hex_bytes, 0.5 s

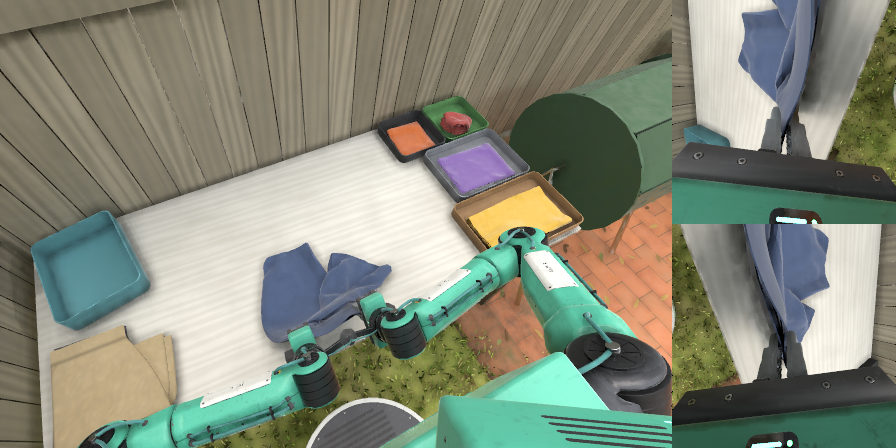R 73 852 290, -33 80 50, -35 -60 72, 7. L -63 852 225, -20 80 57, 35 60 -72, 7. Base. Camera 1067, 2 85 53, 100 -2 0

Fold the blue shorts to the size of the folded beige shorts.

84AAD2443A24801814EF38405334415D97ED7D9EE4800800800
